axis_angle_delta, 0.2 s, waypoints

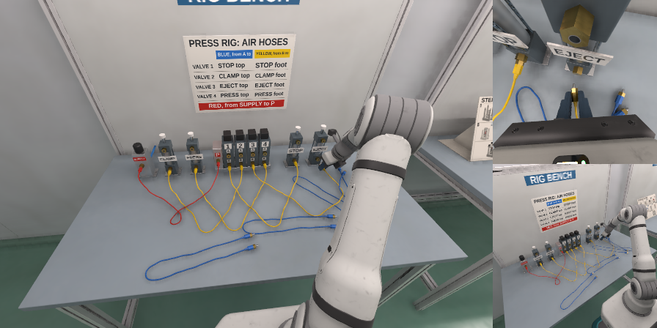R 653 -266 842, 40 14 -90, 32 -95 0, 12. Base. Head -6 40. Camera 8 141 1431, 76 -8 -64, -10 -99 0

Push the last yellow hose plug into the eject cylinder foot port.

position: 0.1 0.3 0.4; rotation: 0.00 0.00 -1.00 8.7; gripper: 0.0
base: 0.0 0.0 0.0
head: 0.1 0.0
